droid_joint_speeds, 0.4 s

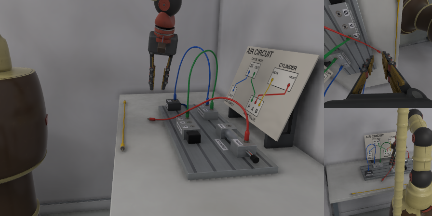R joints 22 11 58 61 20 60 -105, 598 -141 956, -1 33 -94, -95 31 12, 28. Torso joints 260. Camera 322 -1012 1138, 30 91 -29, 95 -32 0

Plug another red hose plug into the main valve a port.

[-0.34, 0.05, 0.04, -0.05, -0.40, -0.12, -1.05, 0.79, 0.000]
